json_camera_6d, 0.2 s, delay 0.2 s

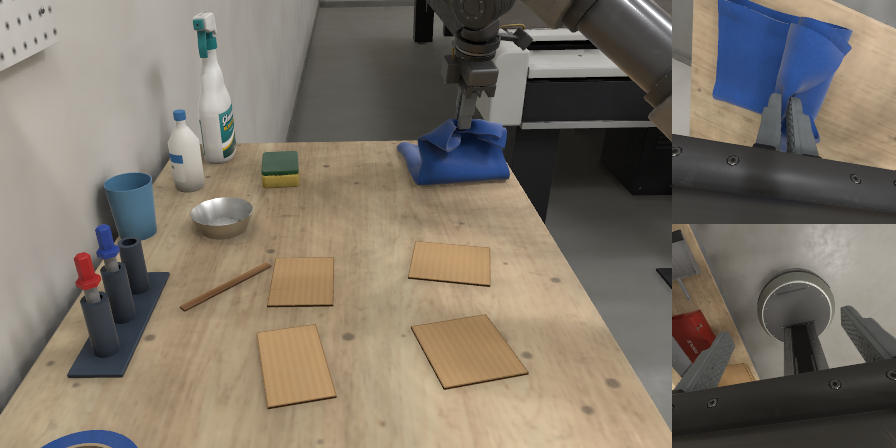R 700 -167 830, 2 88 47, 100 -1 -2, 110. L 217 -179 1037, -1 74 67, 12 67 -73, 8. Camera 445, -2 -88 -47
{"right": {"position": [0.700, -0.167, 0.830], "rotation": [0.010, -0.475, 0.880, 1.000, -0.014, -0.019], "gripper": 0.110}, "left": {"position": [0.217, -0.179, 1.037], "rotation": [0.993, -0.074, 0.097, 0.121, 0.670, -0.732], "gripper": 0.008}}

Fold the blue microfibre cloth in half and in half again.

{"right": {"position": [0.700, -0.166, 0.829], "rotation": [0.010, -0.475, 0.880, 1.000, -0.014, -0.019], "gripper": 0.110}, "left": {"position": [0.212, -0.170, 1.098], "rotation": [0.993, -0.077, 0.093, 0.119, 0.749, -0.652], "gripper": 0.004}}
